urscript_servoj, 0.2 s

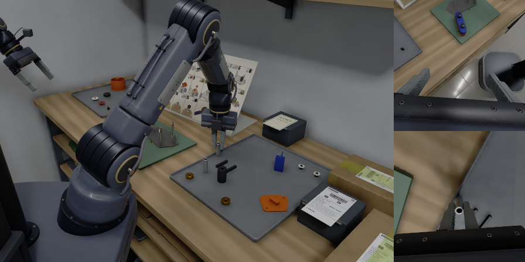R joints 33 28 1 96 -23 48 -3, 413 -454 50, -1 0 -100, -25 -97 0, 15. L joints 17 34 22 73 3 76 -91, 538 172 225, -2 -57 -82, -100 4 0, 110. Torso joints 480. Base. Camera -522 -411 607, 88 3 -47, 3 -100 0
servoj([0.5694, 0.4809, 0.0092, 1.6735, -0.4064, 0.8420, -0.0591]) # right
rq_move(220) # right
servoj([0.3031, 0.5903, 0.3885, 1.2802, 0.0507, 1.3193, -1.5906]) # left
rq_move(0) # left
set_torso([0.480])
set_base([0.000, 0.000, 0.0000])

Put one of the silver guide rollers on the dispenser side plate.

servoj([0.5682, 0.4812, 0.0090, 1.6751, -0.4066, 0.8407, -0.0573]) # right
rq_move(239) # right
set_base([0.000, 0.000, 0.0005])
